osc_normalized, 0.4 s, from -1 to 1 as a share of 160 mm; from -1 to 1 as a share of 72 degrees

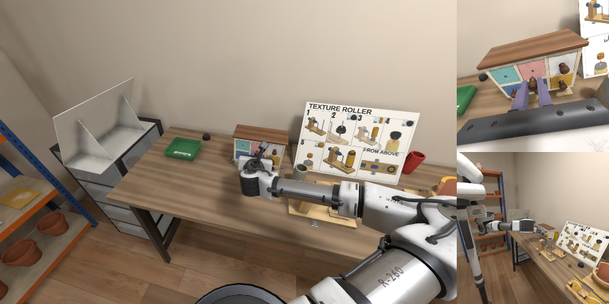R 794 -9 137, 94 -5 -34, -6 -100 0, 18. Base. Camera 254 14 604, 75 12 -65, 16 -99 0

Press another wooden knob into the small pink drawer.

[0.044, -0.005, -0.002, 0.000, 0.000, 0.000, 1.00, 0.000, 0.000, 0.000]
